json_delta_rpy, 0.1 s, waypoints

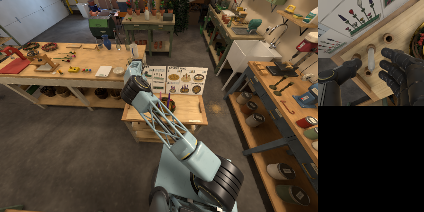R 730 575 149, 0 0 -100, -45 -89 0, 39, tips 0 -32 176, 30 31 178, 0 30 179, -30 30 178. Camera 9 220 964, 55 13 -83, 23 -97 0

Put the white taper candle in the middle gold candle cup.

{"arm": {"position": {"x": -1.9, "y": 0.2, "z": -0.5}, "grip": 0.18, "thumb": {"thumb_x": 0.0, "thumb_y": 6.5, "thumb_z": 0.0}, "index": {"index_x": 0.0, "index_y": -6.6, "index_z": 0.0}, "middle": {"middle_x": 0.0, "middle_y": -8.2, "middle_z": -0.6}, "ring": {"ring_x": 0.0, "ring_y": -6.6, "ring_z": 0.0}}}
